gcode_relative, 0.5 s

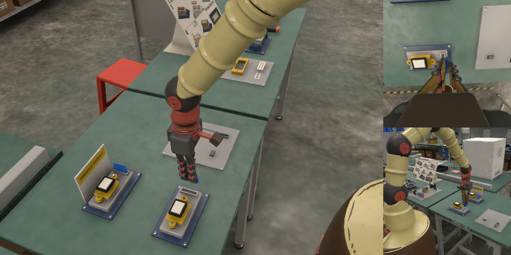R 570 35 100, 0 -1 -100, 17 -98 1, 7. Camera 234 501 792, 42 -61 -67, -84 -54 -4

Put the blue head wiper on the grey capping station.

G91 G1 X-1.7 Y11.8 Z-20.2 A0.1 B0.0 C0.2 S0.0
